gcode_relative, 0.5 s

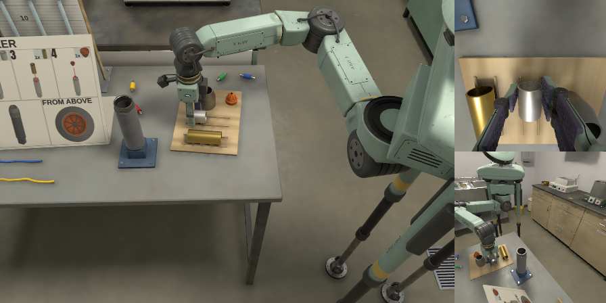R 727 -33 33, 0 0 -100, 35 -94 0, 37. Base. Camera 327 598 859, 24 -54 -81, -90 -43 1

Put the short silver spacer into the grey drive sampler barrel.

G91 G1 X-0.4 Y1.6 Z38.8 A0.0 B0.0 C0.0 S26.8
